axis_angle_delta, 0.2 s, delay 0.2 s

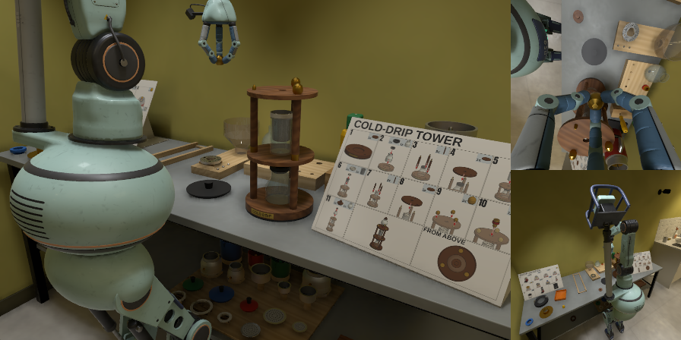R 296 -56 396, 0 1 -100, 93 -36 0, 18, tips 0 -18 144, 14 8 144, -14 7 144. Base. Camera -593 -742 473, 79 51 -34, 54 -84 0

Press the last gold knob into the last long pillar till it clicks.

position: -1.6 -7.4 -0.1; rotation: -0.31 0.05 -0.95 2.5; gripper: 0.3; thumb: 0.0 1.7 -0.9; index: -2.1 -1.3 -1.5; middle: 2.1 -1.1 -1.4
base: 0.0 0.0 0.0
